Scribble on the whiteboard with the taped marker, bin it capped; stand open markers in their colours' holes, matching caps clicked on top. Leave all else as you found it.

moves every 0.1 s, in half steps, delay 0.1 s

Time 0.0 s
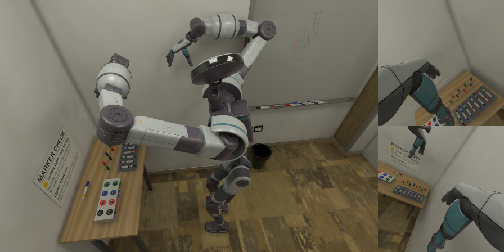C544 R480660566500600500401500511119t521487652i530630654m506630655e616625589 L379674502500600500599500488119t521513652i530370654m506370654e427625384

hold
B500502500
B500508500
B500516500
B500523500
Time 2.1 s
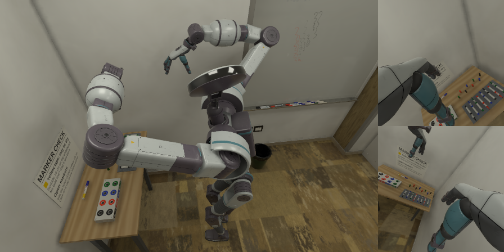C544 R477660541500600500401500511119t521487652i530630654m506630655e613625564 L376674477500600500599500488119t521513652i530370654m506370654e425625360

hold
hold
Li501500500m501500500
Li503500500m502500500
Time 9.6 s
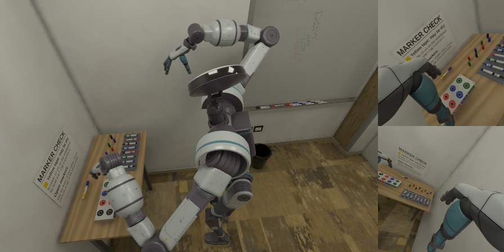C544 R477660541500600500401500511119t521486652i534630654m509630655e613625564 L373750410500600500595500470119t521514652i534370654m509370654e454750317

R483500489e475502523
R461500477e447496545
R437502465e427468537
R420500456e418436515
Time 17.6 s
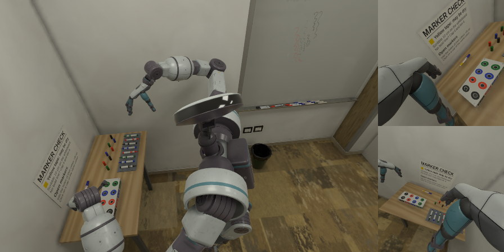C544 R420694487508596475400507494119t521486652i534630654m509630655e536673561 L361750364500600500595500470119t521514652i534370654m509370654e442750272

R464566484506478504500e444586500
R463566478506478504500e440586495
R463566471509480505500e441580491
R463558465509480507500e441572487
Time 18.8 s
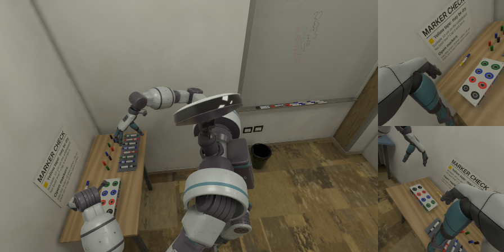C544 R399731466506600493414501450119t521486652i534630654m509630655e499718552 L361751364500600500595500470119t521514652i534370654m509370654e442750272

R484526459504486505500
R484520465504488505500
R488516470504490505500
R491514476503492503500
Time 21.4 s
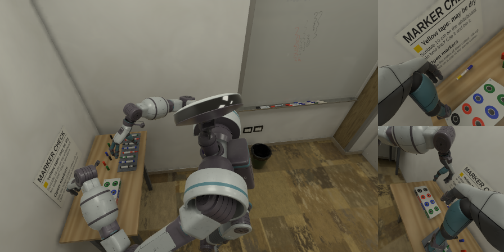C544 R393739452500600500423500437119t521486652i534630654m509630655e487727544 L339763398501600500599499488079t522492653i534393655m509393654e426754306

L444532588499486503500t500489500i500510500m500511500
L444534586501486502500t500490500i500511500m500511500
L442538583501486504500t500491500i500511500m500511500
L441546575500486504500t500491500i500511500m500511500
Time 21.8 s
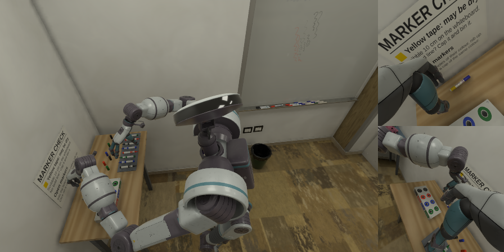C544 R393739453500600500422500437119t521486652i534630654m509630655e487728544 L327770417502600500600498499052t522479653i534406655m509407655e420752327

L441566557500486504500t500491500i500506500m500505500
L444576537501486504500t500492500i500505500m500505500
L458566514501490504500t500495499i499505499m500504499e500496534
L475546501501494504500t500501500i500502500m500501500
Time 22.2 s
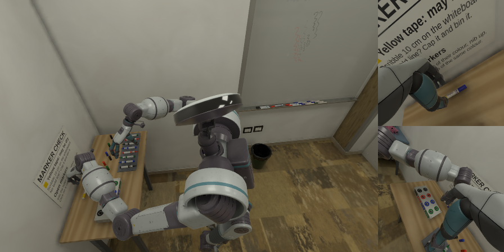C544 R393739453500600500422500437119t521486652i534630654m509630655e487728544 L315784428502600500600498509033t522469653i534415655m509415655e417749345

L488522496501496504500t500499500m500501500
R502500499 Lt500493499i500504499m500503499
Lt501481495i499510497m500509497
L500502500t500501500i500499500m500499500
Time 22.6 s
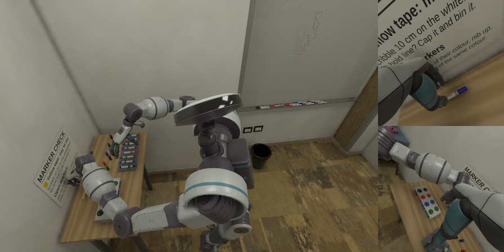C544 R393739452500600500423500437119t521486652i534630654m509630655e487727544 L312788428500600500599500511026t522465652i533419654m509419654e417748347

Lt499506501
Lt499510503
L499500498
hold
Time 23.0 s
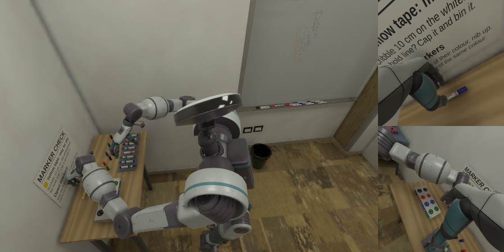C544 R393739453500600500422500437119t521486652i534630654m509630655e487727544 L312788428500600500599500511029t521467653i534417655m509417654e418748347

hold
hold
L498500501500500504500
L499502503499502509500
L498502505499502513500
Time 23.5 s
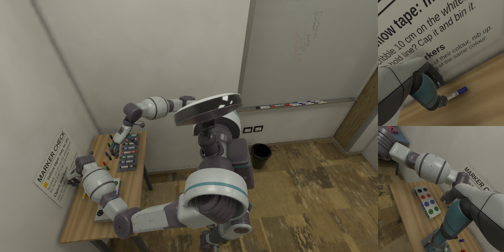C544 R393739453500600500422500437119t521486652i534630654m509630655e487727544 L312788428498600500599502511030t521467653i534417655m509417654e418749347

L496502506498502518500
L497500503498502516500
L499502503498502511500
hold
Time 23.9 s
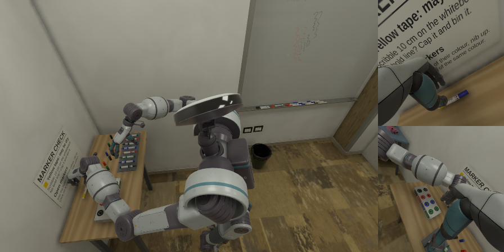C544 R393739453500600500423500437119t521486652i534630654m509630655e487727544 L311788429488599499599513510030t521467653i534417655m509417654e419751345

hold
hold
L490540497
L483576494
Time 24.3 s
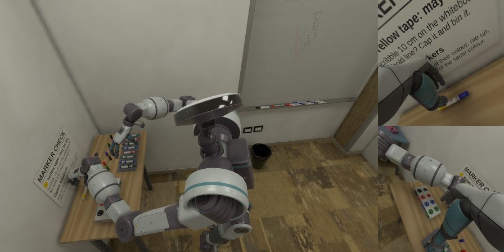C544 R393739453500600500423500437119t521486652i534630654m509630655e487727544 L311789429485599498598515509030t521467653i534417655m509417654e420752344

L490588495e512516508
L496568500e510514505
L500554500e510512505
L504540499
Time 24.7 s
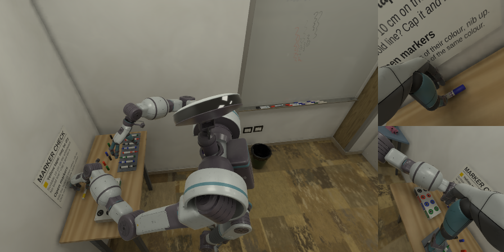C544 R393739453500600500422500437119t521486652i534630654m509630655e487728544 L308805428486599498599515509030t521467653i534417655m509417654e422755346

L506522500502500495500
L509512501501500487500
L509510501500500485500t501503500
L509508501500500485500
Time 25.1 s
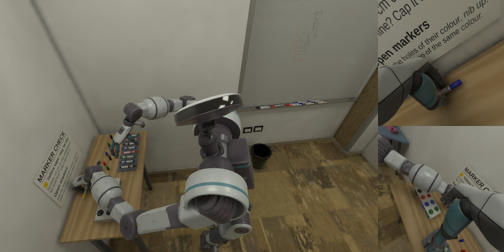C544 R393739452500600500423500437119t521486652i534630654m509630655e487727544 L309809428490599499599510509026t521463653i534417655m509417654e422755348

L509508501501500487500t500506501
L507506502501500491500t500508502
L500506500500500494500t500508502
L493508498t500508502
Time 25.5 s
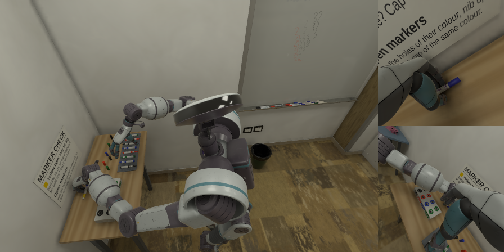C544 R393739453500600500423500437119t521486652i534630654m509630655e487728544 L311810429499600500600501509027t522464652i534417655m509417654e421754350

L493510498t500508501
L497514499t500506501
Lt500505501
Lt500504501
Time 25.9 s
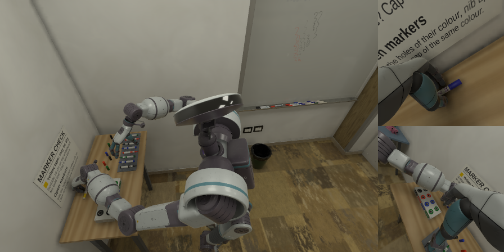C544 R393739452500600500423500437119t521486652i534630654m509630655e487728544 L310810429500600500600500509032t521469653i534417654m509417654e421752351

hold
Lt500504501
Lt500503501
Lt500500501i500501500m500501500
L501510497t500495500i500505500m500504500
